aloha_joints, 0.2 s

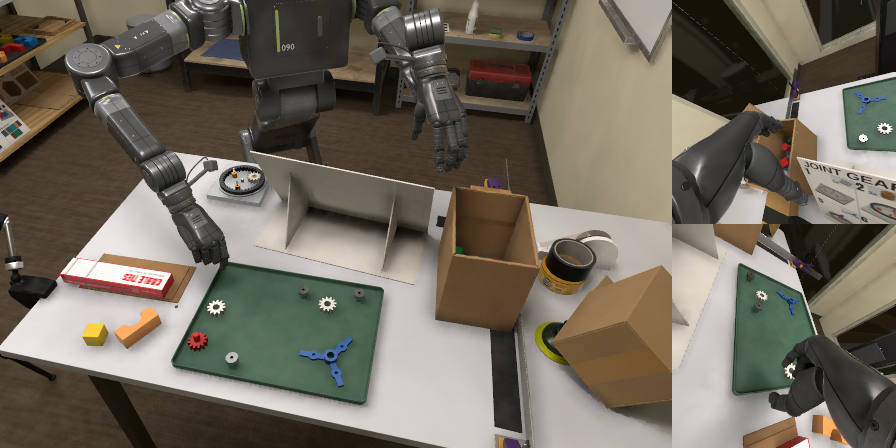R joints 74 67 -95 89 84 -31 -2, 511 -359 88, 0 0 -100, 90 43 0, 28, tips 15 17 124, 15 76 125, 7 44 74, -10 40 66, -22 39 60. L joints 71 4 -30 76 19 -103 29, 622 83 351, 0 0 -100, -100 0 0, 96, tips 15 12 123, 21 -106 124, 4 -106 125, -13 -107 122, -28 -104 102. Torso joints 307. Base. Camera 1291 -379 871, -69 28 -67, 36 93 2
[1.244, 0.074, -0.523, 1.327, 0.338, -1.791, 0.500, 1.00, 0.015, 0.012, 0.123, 0.021, -0.106, 0.124, 0.004, -0.106, 0.125, -0.013, -0.107, 0.122, -0.028, -0.104, 0.102, 1.292, 1.161, -1.666, 1.560, 1.472, -0.548, -0.038, 0.29, 0.015, 0.017, 0.124, 0.015, 0.076, 0.125, 0.007, 0.044, 0.074, -0.010, 0.040, 0.066, -0.022, 0.039, 0.060, 0.307, 0.000, 0.000, 0.000]

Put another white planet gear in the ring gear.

[1.244, 0.074, -0.523, 1.327, 0.339, -1.792, 0.500, 1.00, 0.015, 0.012, 0.123, 0.021, -0.106, 0.124, 0.004, -0.106, 0.125, -0.013, -0.107, 0.122, -0.028, -0.104, 0.102, 1.291, 1.035, -1.652, 1.433, 1.111, -0.609, 0.537, 0.29, 0.015, 0.017, 0.124, 0.015, 0.076, 0.125, 0.007, 0.044, 0.073, -0.010, 0.040, 0.066, -0.021, 0.039, 0.059, 0.307, 0.000, 0.000, -0.001]
